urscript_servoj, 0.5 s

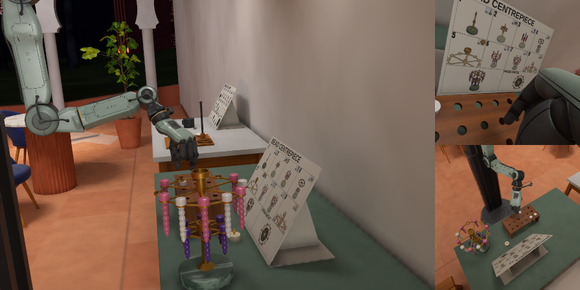R joints -6 -4 107 -30 -79 51, 529 -46 199, 2 -2 -100, 69 -72 3, 21, tips 19 28 148, 20 84 150, 8 52 90, -13 48 80. Torso joints 819. Camera 400 -1418 594, 17 96 -23, 98 -19 -5
servoj([-0.0980, -0.0760, 1.8731, -0.5265, -1.3707, 0.8944])
rq_move(208)
set_thumb([0.019, 0.028, 0.148])
set_index([0.020, 0.084, 0.150])
set_middle([0.008, 0.052, 0.090])
set_ring([-0.013, 0.048, 0.080])
set_torso([0.819])

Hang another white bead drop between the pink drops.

servoj([-0.1753, -0.0869, 1.7205, -0.5687, -1.2711, 1.0483])
set_index([0.020, 0.083, 0.150])
set_ring([-0.013, 0.048, 0.079])
